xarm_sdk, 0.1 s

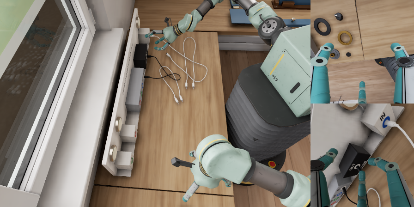R 479 -567 815, 72 -29 -63, -59 23 -78, 65, tips 0 -73 147, 21 12 147, -22 12 146. L 561 242 991, 0 0 -100, 0 -100 0, 142, tips 0 82 147, 71 -41 147, -71 -41 147. Base. Camera 716 337 1690, -11 -50 -86, -96 29 -4
right.set_servo_cartesian([479.0, -567.5, 815.1, -129.1, 0.0, -111.6])
right.set_gripper_position(391)
right.move_thumb(0.0, -72.9, 146.6)
right.move_index(21.2, 12.4, 146.6)
right.move_middle(-21.7, 11.8, 146.4)
left.set_servo_cartesian([561.1, 241.7, 990.8, -179.9, 0.1, 0.0])
left.set_gripper_position(850)
left.move_thumb(0.0, 82.0, 146.6)
left.move_index(71.1, -41.0, 146.5)
left.move_middle(-71.1, -41.1, 146.5)
base.move(0.0, 0.0, 0.0)

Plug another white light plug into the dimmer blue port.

right.set_servo_cartesian([502.3, -525.9, 794.4, -129.0, 0.0, -111.5])
right.set_gripper_position(393)
right.move_thumb(0.0, -72.7, 147.0)
right.move_index(21.1, 12.4, 146.7)
right.move_middle(-21.8, 11.2, 145.7)
left.set_servo_cartesian([560.8, 241.7, 991.2, -180.0, 0.1, 0.0])
base.move(0.1, 0.0, 0.0)
